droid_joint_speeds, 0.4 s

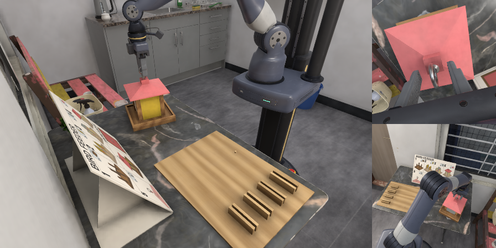R joints 37 44 71 0 66 161, 479 -315 218, 0 0 -100, 32 95 0, 45. Torso joints 528. Base. Camera 925 451 545, -54 -62 -57, -74 68 -4

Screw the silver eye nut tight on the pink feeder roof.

[0.00, 0.01, 0.00, 0.00, 0.00, -1.08, 0.59, 0.000, 0.000, 0.000, 0.000]
